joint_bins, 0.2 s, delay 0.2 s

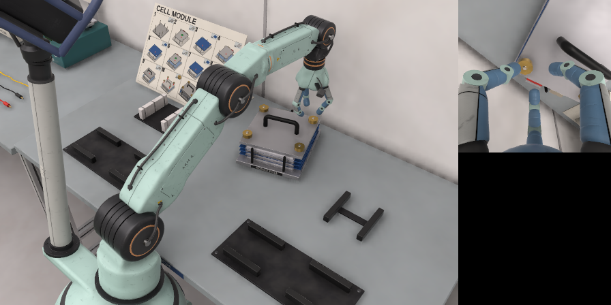R joints 5 40 43 1 86 -112, 621 -48 138, 0 0 -100, -30 95 0, 45, tips 0 -30 147, 26 16 147, -26 15 147. Torso joints 169. Base. Camera -404 -634 991, 56 50 -66, 65 -76 -2

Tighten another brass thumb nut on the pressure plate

128 133 126 128 126 110 80 128 128 128 128 128 128 128 128 128 128 128 128 128
